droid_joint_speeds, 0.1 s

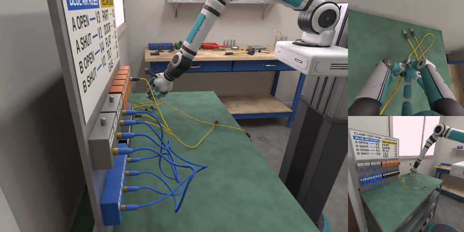R joints -2 58 93 64 -21 68, 760 -55 108, 60 -30 -74, -64 -74 -21, 4, tips 0 -8 141, 8 -3 140, 5 7 139, -4 13 143, -11 -9 142. Torso joints 849. Base. Camera 638 1001 520, 1 -90 -45, -100 -1 1

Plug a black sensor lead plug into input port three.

[0.25, -0.25, 0.23, -0.48, 0.14, 0.19, 0.95, 0.000, 0.000, 0.000, 0.000, 0.000, 0.000, 0.000, 0.000, 0.000, 0.000, 0.000, 0.000, 0.000, 0.000, 0.000, 0.000, 0.000, 0.000, 0.00]
